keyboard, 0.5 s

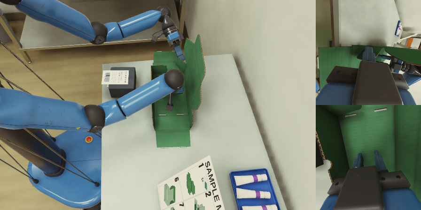R 54 928 624, -3 93 37, 100 0 9, 35. L 115 898 800, 40 57 -72, 2 -79 -62, 0. Base. Camera 1827, 0 86 52, 100 0 0

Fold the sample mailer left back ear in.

L> a24 r7 s37
